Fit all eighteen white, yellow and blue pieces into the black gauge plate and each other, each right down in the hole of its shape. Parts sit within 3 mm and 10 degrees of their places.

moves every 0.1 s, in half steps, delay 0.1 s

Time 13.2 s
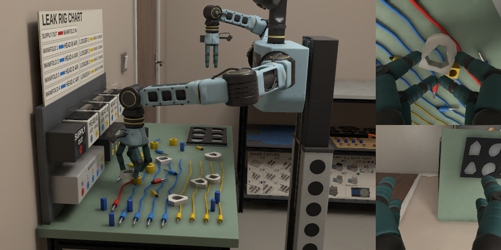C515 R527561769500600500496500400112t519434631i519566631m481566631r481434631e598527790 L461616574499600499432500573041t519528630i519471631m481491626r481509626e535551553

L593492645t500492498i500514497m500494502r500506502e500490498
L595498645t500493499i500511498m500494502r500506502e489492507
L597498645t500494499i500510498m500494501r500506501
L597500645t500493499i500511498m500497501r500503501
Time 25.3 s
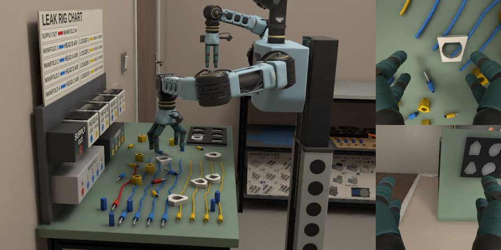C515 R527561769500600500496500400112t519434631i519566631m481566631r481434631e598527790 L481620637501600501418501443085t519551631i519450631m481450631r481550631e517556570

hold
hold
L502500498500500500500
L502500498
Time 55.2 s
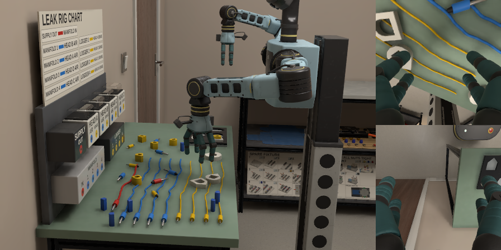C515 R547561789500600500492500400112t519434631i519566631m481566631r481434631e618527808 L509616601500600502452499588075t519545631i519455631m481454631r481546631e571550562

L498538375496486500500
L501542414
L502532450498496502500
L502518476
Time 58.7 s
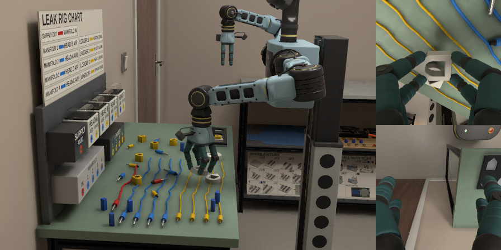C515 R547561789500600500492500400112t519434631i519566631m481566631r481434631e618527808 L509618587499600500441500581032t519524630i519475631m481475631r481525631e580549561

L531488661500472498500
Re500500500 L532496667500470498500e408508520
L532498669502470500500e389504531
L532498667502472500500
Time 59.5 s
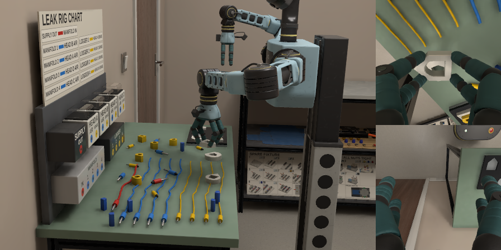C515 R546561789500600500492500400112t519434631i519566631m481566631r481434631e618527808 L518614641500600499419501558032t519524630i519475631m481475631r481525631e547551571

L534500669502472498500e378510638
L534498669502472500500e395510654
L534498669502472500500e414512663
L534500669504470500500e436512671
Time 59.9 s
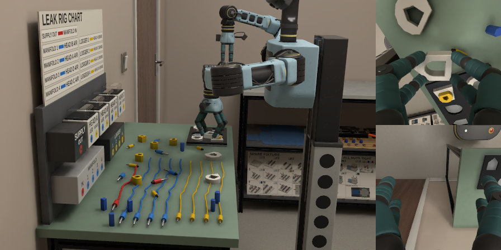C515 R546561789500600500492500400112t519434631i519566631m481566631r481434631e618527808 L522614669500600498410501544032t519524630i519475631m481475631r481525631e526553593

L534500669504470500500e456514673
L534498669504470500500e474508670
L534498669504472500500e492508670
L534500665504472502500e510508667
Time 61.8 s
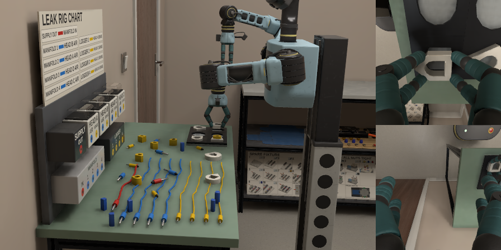C515 R547562789500600500492500400112t519434631i519566631m481566631r481434631e618527808 L533622732501600500400500509032t519524630i519475631m481475631r481525631e522559656

hold
L502502496
L500506496498502502500
L500510496
L500512498
L502512498
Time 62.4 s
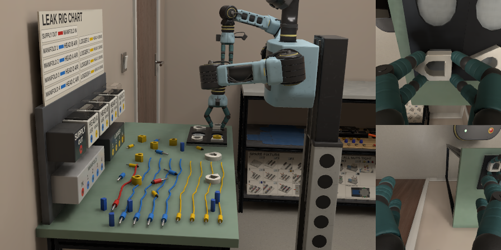C515 R547562789500600500492500400112t519434631i519566631m481566631r481434631e618527808 L533623732500600499400500510032t519524630i519475631m481475631r481525631e522560656

L502512498
L502510496
hold
hold
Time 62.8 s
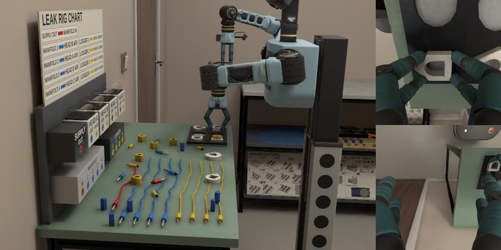C515 R547562789500600500492500400112t519434631i519566631m481566631r481434631e618527808 L533625732500600499401500510032t519524630i519475631m481475631r481525631e522560657

hold
L500504496t500494499i500511497m500511497r500490498
Lt500499500i500501500m500501500r500501500
Lt500502500i500498500m500498500r500502500
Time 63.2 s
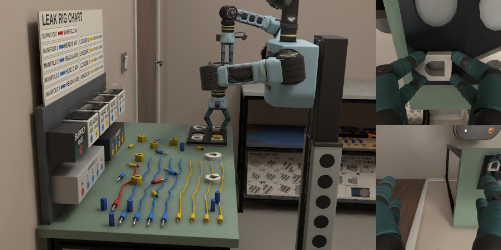C515 R547562789500600500492500400112t519434631i519566631m481566631r481434631e618527808 L533626732500600499401500510033t519524630i519475631m481475631r481525631e522561657

L500494494t500504500i500496500m500496500r500504500
L495472486t500504500i500496500m500495500r500504500
L487448469500494500500
L466440427500476500500i500498500
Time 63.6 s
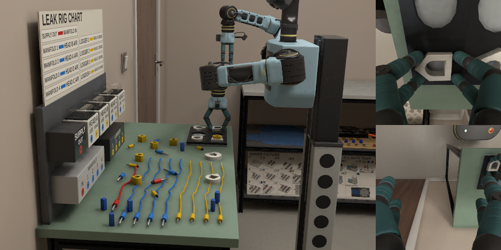C515 R547562789500600500492500400112t519434631i519566631m481566631r481434631e618527808 L533625731500600499401500510040t519528631i519472631m481471631r481528631e522560656

L445448387500454500500
L430466356500440500500
L421482341500432500500m500506500
L417494339498428500500m500508500
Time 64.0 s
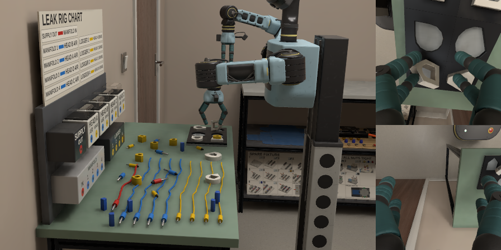C515 R547561789500600500492500400112t519434631i519566631m481566631r481434631e618527808 L526616716500600500401500490043t519529631i519470631m481463631r481530631e517556639

L419496339498426500500t500501500i500499500m500503500r500501500
L423498339498426500500t500502500m500501500
L423498337498428500500m500499500
L421500335498428500500i500499500
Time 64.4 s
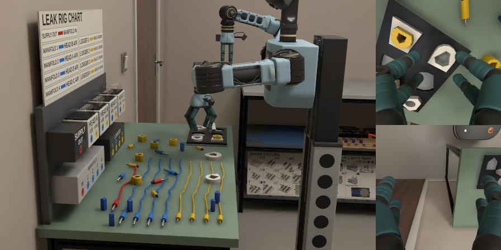C515 R546562789500600500492500400112t519434631i519566631m481566631r481434631e618527808 L512615689500600501413500451045t519530631i519469631m481469631r481531631e518555613

L419500335498428500500r500501500
L419500335498426500500
L421500335498426500500
L421500335498428500500
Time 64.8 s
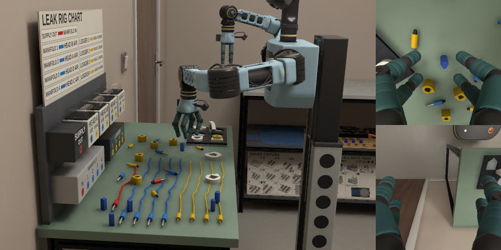C515 R546561789500600500492500400112t519434631i519566631m481566631r481434631e618527808 L498615663500600501440501420046t519531631i519469631m481469631r481531631e527555591

L421500335498428500500
L421500335498428500500
L421500335498426500500e537488463
L419498335498426502500
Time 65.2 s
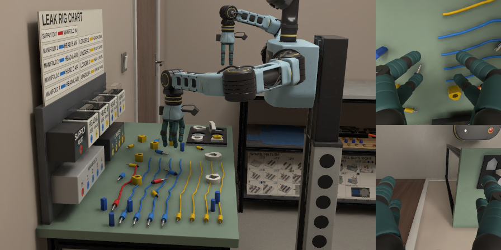C515 R547561789500600500492500400112t519434631i519566631m481566631r481434631e618527808 L485615636500600501477501403046t519531631i519469631m481469631r481531631e537554579

L419498335498428502500
L419500335498428502500
L421502337498428502500
L425510343498430502500
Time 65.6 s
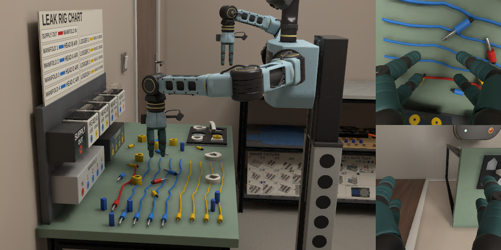C515 R546561789500600500492500400112t519434631i519566631m481566631r481434631e618527808 L472615609501600501519501402046t519531631i519469631m481469631r481531631e541553576

L432518356498436502500
L445528383498452502500
L463532417496470502500
L480526452
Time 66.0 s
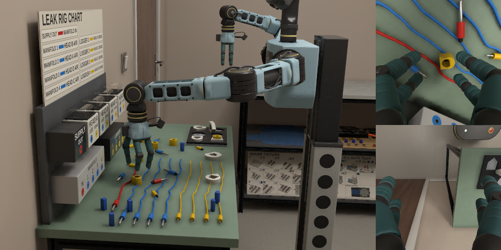C515 R546561789500600500492500400112t519434631i519566631m481566631r481434631e618527808 L460617585501600502553501415046t519531631i519469631m481469631r481531631e536554581

hold
hold
hold
hold
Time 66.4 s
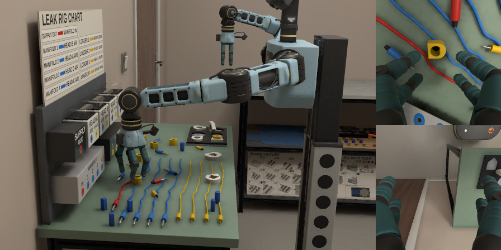C515 R546561789500600500492500400112t519434631i519566631m481566631r481434631e618527808 L457621579501600500558500418046t519531631i519469631m481469631r481531631e533556584

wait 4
L502498502
hold
hold
L502512502500496502500t500498500i500504500m500504500r500497500
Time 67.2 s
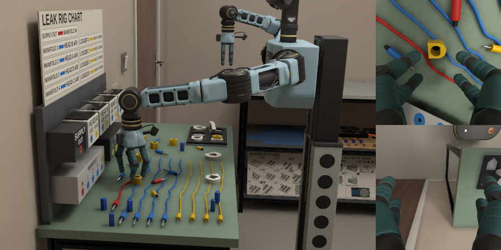C515 R546561789500600500492500400112t519434631i519566631m481566631r481434631e618527808 L457621579500600500558500418046t519531631i519469631m481469631r481531631e533556584

L500522502502494502500t500494499i500511498m500511498r500490498
L500526502t500497500i500505500m500505500r500495500
L500522502t500501501i500498501m500498501r500502501
L502514500m500495501
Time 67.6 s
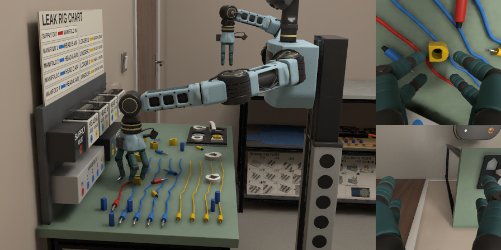C515 R546561789500600500492500400112t519434631i519566631m481566631r481434631e618527808 L457624579500600500560501420036t519527630i519475630m481475630r481526630e533557584

hold
Li500498500m500498500
hold
hold
L502500498t500488500i500513500m500512500r500488500
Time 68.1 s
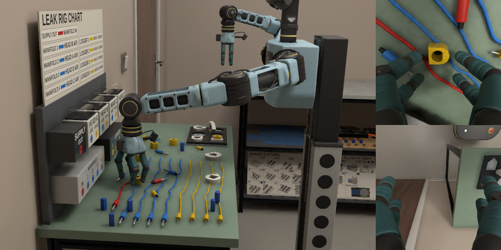C515 R546561789500600500492500400112t519434631i519566631m481566631r481434631e618527808 L457626579499600500560501420043t519530631i519471631m481471631r481530631e533558584

L502502498498500500500i500512500
Lt500488500i500512500m500512500r500488500
Lt500496498i500506498m500506498r500494498
Lt500492496i500514494m500511495r500489495
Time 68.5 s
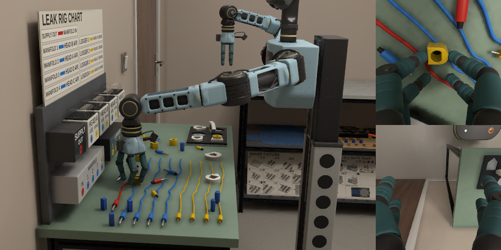C515 R547561789500600500492500400112t519434631i519566631m481566631r481434631e618527808 L457626579500600500560500420024t519520632i519479632m481482631r481518631e533558585

Lt500487494i500522490m500517492r500483492
Lr500485493
L502494502t500486495i500522491m500510496r500490496
L506468504500504500500
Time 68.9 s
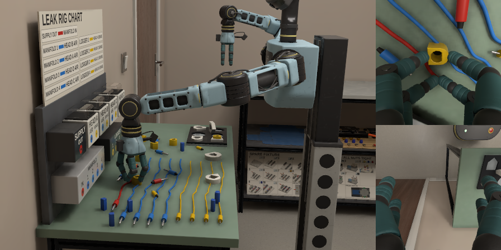C515 R546561789500600500492500400112t519434631i519566631m481566631r481434631e618527808 L457626579500600500560500420022t519519630i519481631m481494626r481506626e533558585

L511438515500512500500
L525420542500546500500
L540422572500584498500
L554446599500614498500
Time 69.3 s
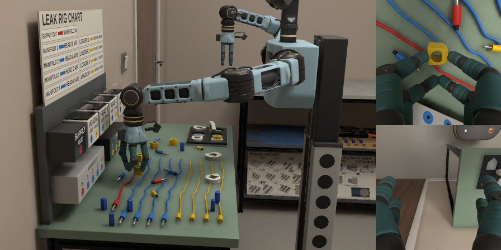C515 R546561789500600500492500400112t519434631i519566631m481566631r481434631e618527808 L459617583499600499548500412022t519519630i519481631m481494626r481506626e535555582

L563470614500628498500e528482472
L566488622502632498500
L570496624502634496500
L570500624502634496500
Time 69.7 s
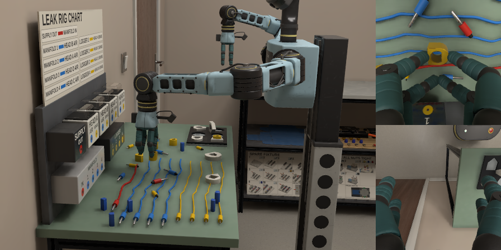C515 R547561789500600500492500400112t519434631i519566631m481566631r481434631e618527808 L468612601499600499478499402022t519519630i519481631m481494626r481506626e541552576

L570500626500634498500
L570500626500634498500
L570498626502634498500
L570498626502634496500
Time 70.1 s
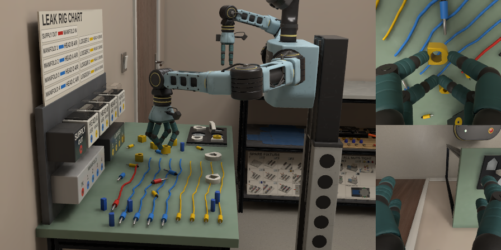C515 R546561789500600500492500400112t519434631i519566631m481566631r481434631e618527808 L479612622499600499417499445022t519519630i519481631m481494626r481506626e541552576

L570500624502634498500e465498533
L570500624500634498500
L568500624500634498500
L568500624502634498500
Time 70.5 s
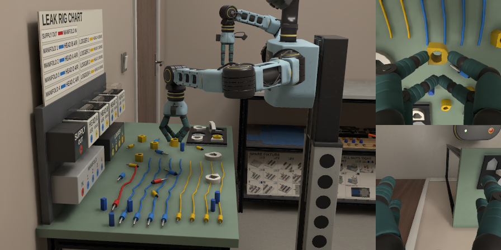C515 R546561789500600500492500400112t519434631i519566631m481566631r481434631e618527808 L490612643500600499402500519022t519519630i519481631m481494626r481506626e536552581

L568500624502634498500
L570498624502632498500
L570498624502632498500
L570498622502632500500e452498590
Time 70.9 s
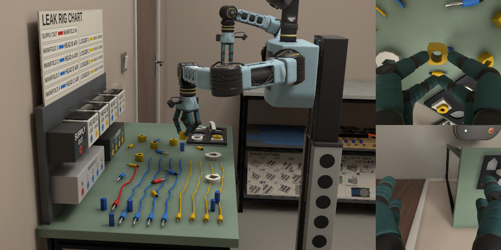C515 R546561789500600500492500400112t519434631i519566631m481566631r481434631e618527808 L501612664500600499443501582022t519519630i519481631m481494626r481506626e527553591

L568500622502632500500e456498597
L568500622502632500500e461498607
Re498504500 L568500622500632498500e467500614
L568498622502632498500
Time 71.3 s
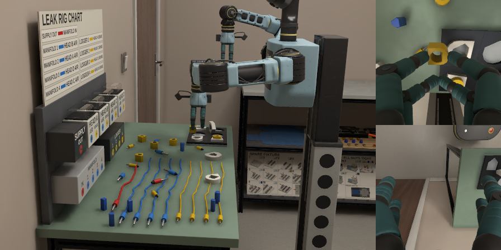C515 R546561789500600500492500400112t519434631i519566631m481566631r481434631e618526808 L512612685500600499516501599022t519519630i519481631m481494626r481506626e519553607

L568500622502632498500
L568498622502632500500
L568500622502632500500
L566506620502630500500
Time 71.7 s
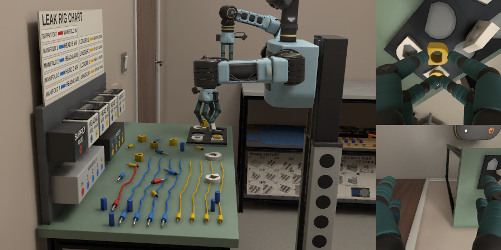C515 R546562789500600500492500400112t519434631i519566631m481566631r481434631e618527807 L522612706500600499580501560022t519519630i519481631m481494626r481506626e516553628

L565514614502624498500
L553528591502594498500
L537536563504558500500
L521530534504528500500
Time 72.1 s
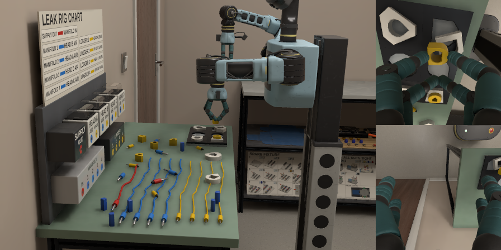C515 R547562789500600500492500400112t519434631i519566631m481566631r481434631e618527807 L532615724500600498600500499022t519519630i519481631m481494626r481506626e518553648

L509518515
hold
hold
hold
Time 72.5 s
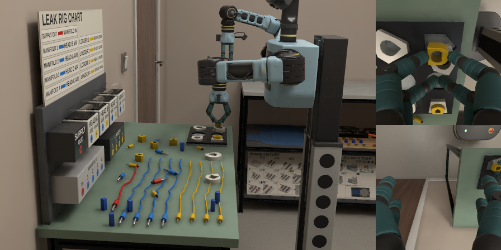C515 R546562789500600500492500400112t519434631i519566631m481566631r481434631e618527808 L533618727500600500600500491022t519519630i519481631m481494626r481506626e520555652

L502498498
hold
hold
L500498494
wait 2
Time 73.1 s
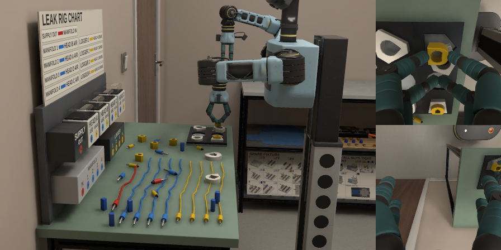C515 R547562789500600500492500400112t519434631i519566631m481566631r481434631e618527808 L533618727500600500600500491022t519519630i519481631m481494626r481506626e520555652

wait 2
L504502498500500502500
L506506497500500504500
L506508497
L504510496502500504500
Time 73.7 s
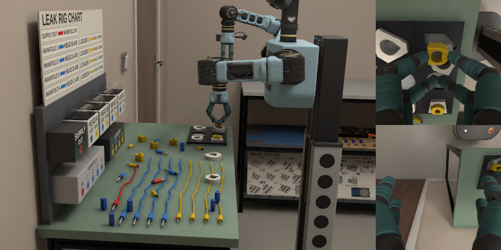C515 R547562789500600500492500400112t519434631i519566631m481566631r481434631e618527808 L534618727499600500600501491022t519519630i519481631m481494626r481506626e520555652

L502512498
L502514498
L502514496
L502498496
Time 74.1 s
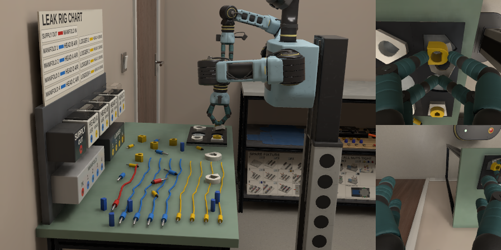C515 R547562789500600500492500400112t519434631i519566631m481566631r481434631e618527808 L534620727497600501600503491022t519519630i519481631m481494626r481506626e520556652

hold
hold
hold
hold
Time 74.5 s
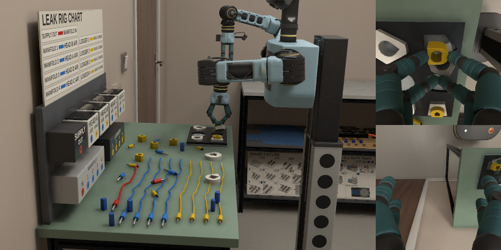C515 R546562789500600500492500400112t519434631i519566631m481566631r481434631e618527808 L534620727497600501600503491022t519519630i519480631m481494626r481506626e520555652

hold
L502492496
L502488498
L502488498
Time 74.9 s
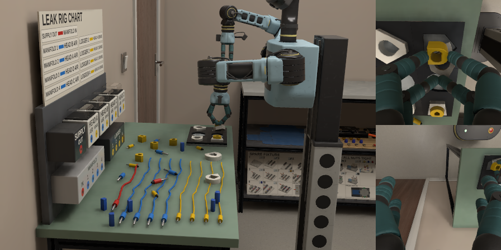C515 R547562789500600500492500400112t519434631i519566631m481566631r481434631e618527808 L534619727497600501600503491022t519519630i519480631m481494626r481506626e520555652

hold
hold
hold
hold
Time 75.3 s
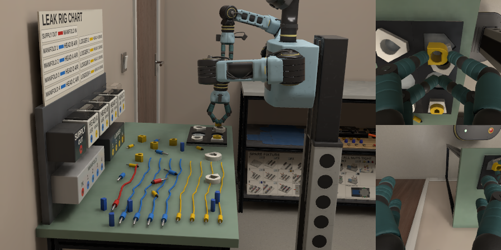C515 R547562789500600500492500400112t519434631i519566631m481566631r481434631e618527807 L534618727498600500600502491022t519519630i519480631m481494626r481506626e520555652

R496526502t500512500i500488500m500488500r500512500 L500486498
R489556507 L499474494
R481588510t500511500i500489500m500489500r500511500 L490468473500498500500
R475606510500498500500t500510499i500490499m500490499r500510499 L480468446500494500500
